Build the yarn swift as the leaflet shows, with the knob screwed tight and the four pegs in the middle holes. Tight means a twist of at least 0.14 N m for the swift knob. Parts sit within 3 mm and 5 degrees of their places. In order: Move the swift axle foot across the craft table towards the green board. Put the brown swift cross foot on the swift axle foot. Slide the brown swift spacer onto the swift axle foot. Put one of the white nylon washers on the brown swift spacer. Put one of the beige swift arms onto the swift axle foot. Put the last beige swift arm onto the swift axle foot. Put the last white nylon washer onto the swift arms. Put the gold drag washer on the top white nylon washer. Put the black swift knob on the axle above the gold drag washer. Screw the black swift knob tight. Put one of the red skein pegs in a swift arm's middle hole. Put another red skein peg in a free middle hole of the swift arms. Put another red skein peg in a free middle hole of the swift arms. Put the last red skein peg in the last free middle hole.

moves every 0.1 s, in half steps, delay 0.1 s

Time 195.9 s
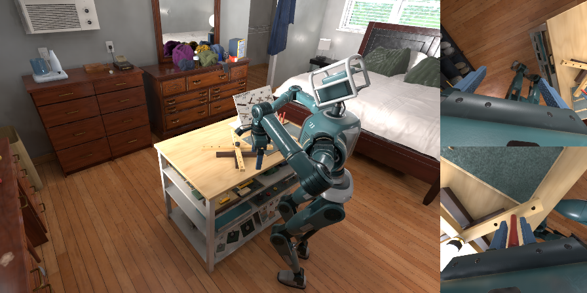C534 R575717591501600500599499484027e630650641 L538653451500600499499501600110e577631396

R502396504e514452501
R511394515500500500507e528458504
R529432548e559484514
R546478581e592508522
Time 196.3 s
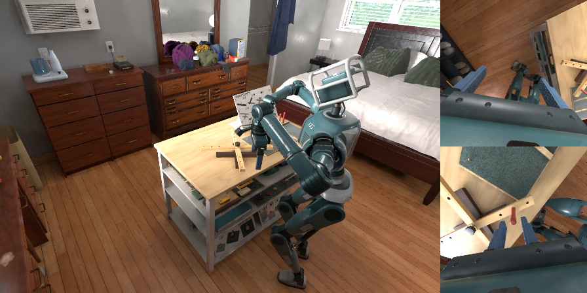C534 R578697595500600500599500484034e637643643 L538653451500600499499501600110e577632396

R557506598e610522520
R559512600e609526513
R553514599e598522503
R551516601500498498500
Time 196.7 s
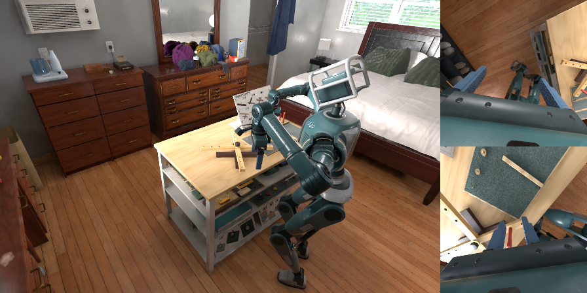C534 R590699616500600499599500484034e659647645 L538653451500600499499501600110e577632396

R551512601
R553506599
R555504598502500500500
R557506598
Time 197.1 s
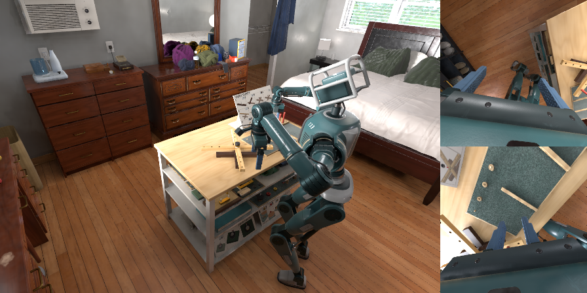C534 R601701637501600499599499485034e676652643 L538653451500600499499501600110e577632396

R557510602
R555512604
R555514604502498500500
R555514600
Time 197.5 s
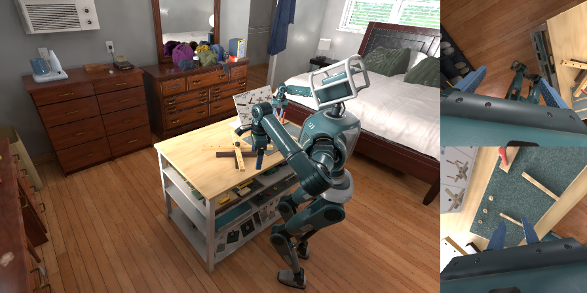C534 R611703656501600499599499485034e684654640 L538653451500600499499501600110e577632396

R555510598
R555508598
R555510598
R555516596
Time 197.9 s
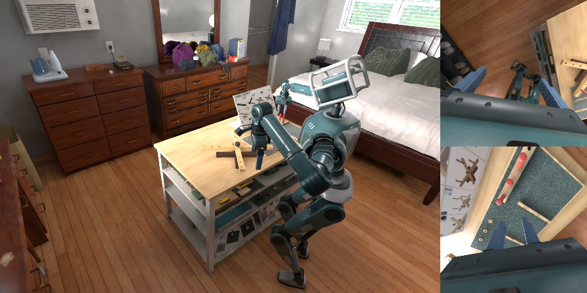C534 R625705680500600499599499486034e688655639 L538653451500600499499501600110e577632396

R553516595500498500500
R546516589
R533526570
R517538545
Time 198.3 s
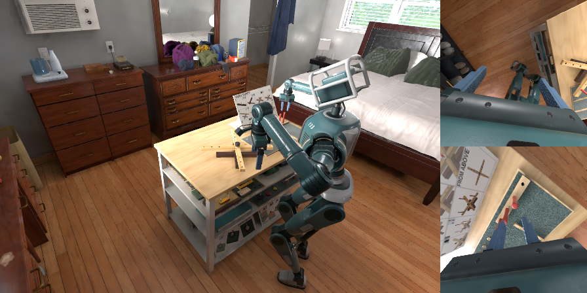C534 R635710698500600499599500487034e684654640 L538653451500600499499501600110e577632396

R506528522
hold
R498500500
R498500500502500500500
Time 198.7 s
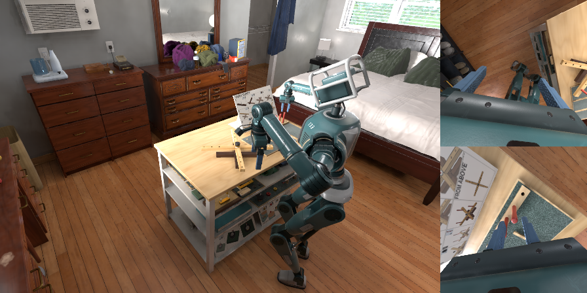C534 R636713700500600499599499487034e682654641 L538653451500600499499501600110e577632396

hold
R500504500
R500528500
R502554500
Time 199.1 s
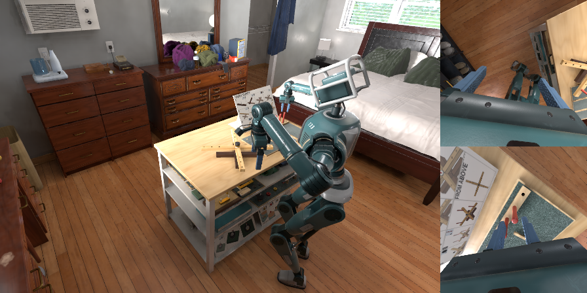C534 R636715701501600500599499487034e682654641 L538653451500600499499501600110e577632396

R502568500
R500566500
R500558500
R502548502
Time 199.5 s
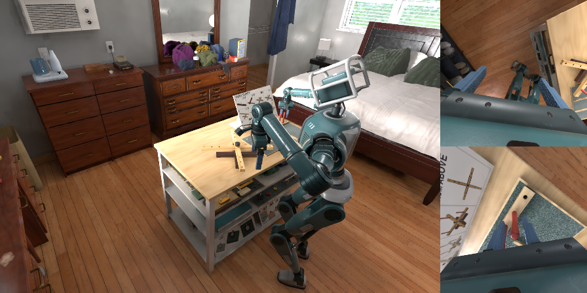C534 R636729701501600500599499487034e680655642 L538653451500600499499501600110e577632396

R502530500
R502514500
hold
hold
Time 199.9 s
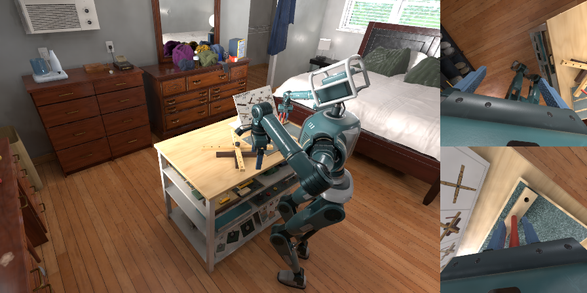C534 R636733701501600500599499487034e679656642 L538653451500600499499501600110e577632396

R500500500500500500466
hold
hold
hold
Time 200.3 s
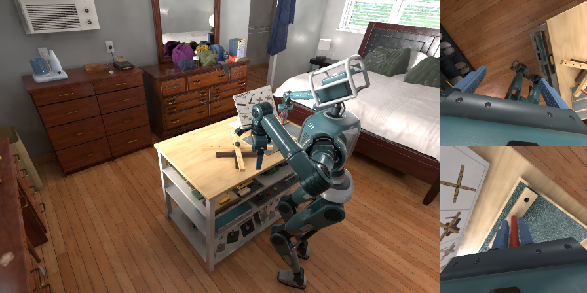C534 R636733701501600500599499487014e679656642 L538653451500600499499501600110e577632396

hold
hold
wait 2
R500460502
R500420502
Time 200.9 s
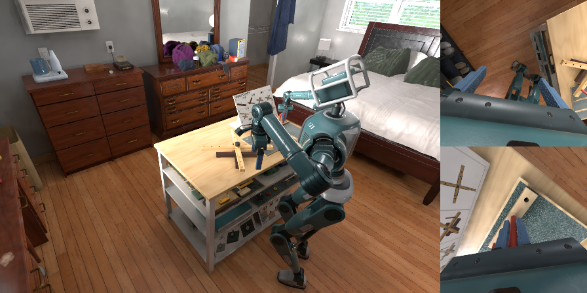C534 R636731701501600500599499487013e679655642 L538653452500600499499501600110e577632396

R500392500
R498388498
R489390493
R477398486
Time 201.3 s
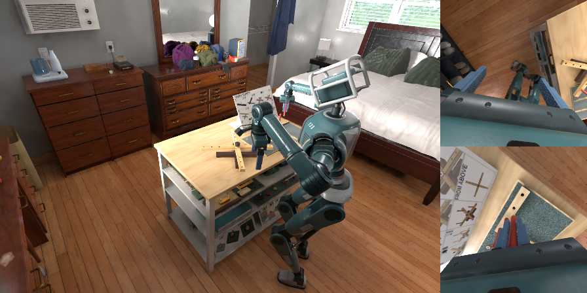C534 R635708700500600500599500487013e683654641 L538653451500600499499501600110e577632396

R460422475498490500500
R445452464498480500500
R431482455500470498500
R418498448500466500500
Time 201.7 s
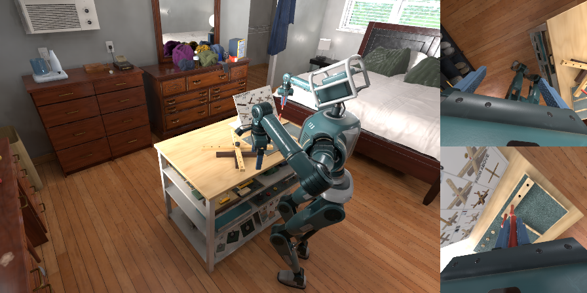C534 R625696693501600500600499499013e680653642 L538653451500600499499501600110e577632396

R410508442500464500500
R406510440500466500500
R404512438500466500500e451494509
R403512436498468500500e447490510 Le500498500
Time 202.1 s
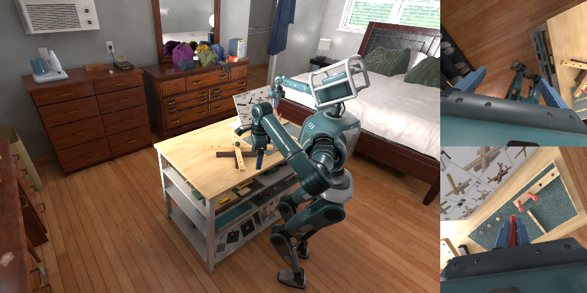C534 R605698681501600501597499525013e671652644 L538653451500600499499501600110e577631396

R405510436498468502500
R406508438500466502500
R406512438500466500500
R406516440500466500500
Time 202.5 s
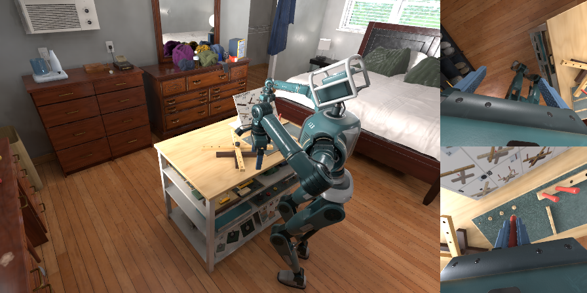C534 R585700667501600500588499547013e657651646 L538653451500600499499501600110e577631396

R404518440500466500500
R406518440500468500500
R406516438500468502500e417496488 Le500502500
R407518434500466502500
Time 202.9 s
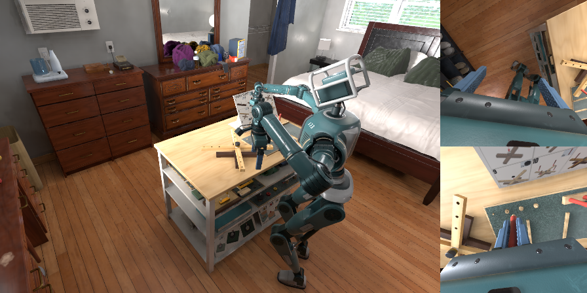C534 R565704654501600500574499567013e640651644 L538653451500600499499501600110e577632396

R407514434500466502500
R405514434500466500500
R405510436500468500500
R410508440500468500500
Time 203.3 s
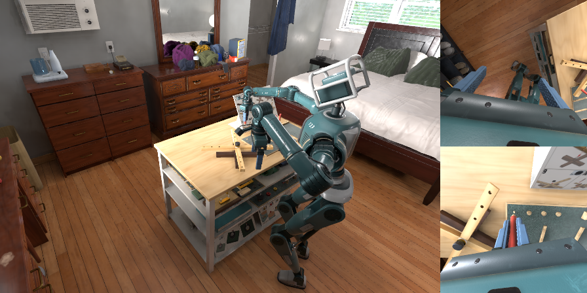C534 R545707640501600500555499583013e620652637 L538653451500600499499501600110e577632396

R422506449500470502500
R437510458500472502500
R458524471
R473538480500494500500
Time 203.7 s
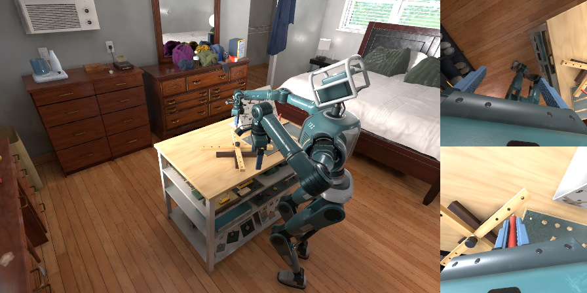C534 R531710631501600500539500592013e607654629 L538653451500600499499501600110e577632396

R487530493
R496512498
hold
hold
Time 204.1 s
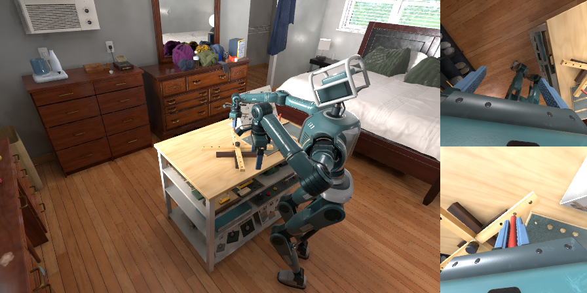C534 R530714630501600500538500592013e605655627 L538653451500600499499501600110e577632396

R502506502
R504510504
R504510504
R502506502
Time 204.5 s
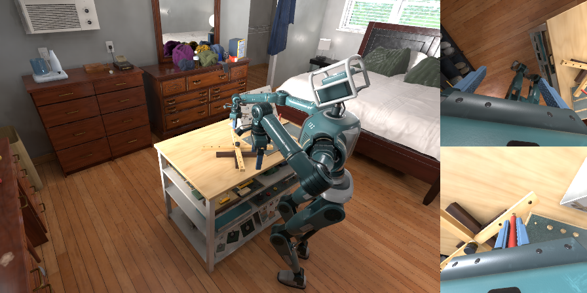C534 R530715631501600500538500592013e606656628 L538653451500600499499501600110e577632396

R500506500500494502500
R500506502500488502500
R500504502500478500500
R500504498500468500500
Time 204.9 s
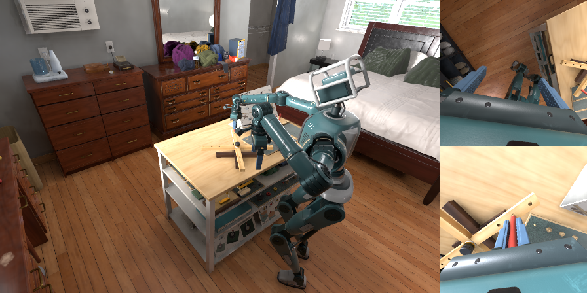C534 R530716631500600500530500595013e606657628 L538653451500600499499501600110e577632396

R502504498500462500500
R502504500500462500500
R500502502500462500500
R498502500500462500500
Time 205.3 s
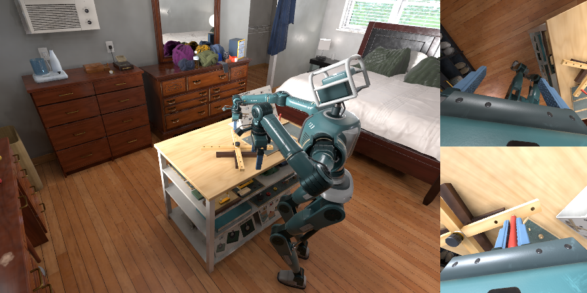C534 R531717631500600500503500600013e606657628 L538653451500600499499501600110e577632396

R498506500500468500500
R500512500500476500500
hold
R500504500500496500500
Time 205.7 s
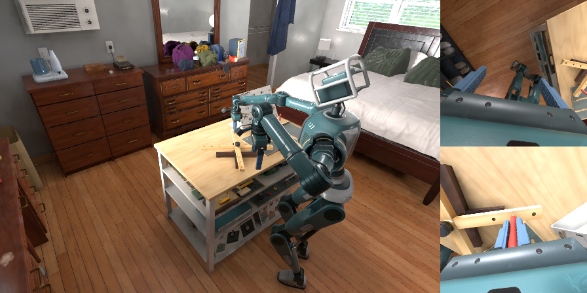C534 R531719630500600500485500599013e606658628 L538653451500600499499501600110e577632396

hold
hold
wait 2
R500506500
R500512498500500500515
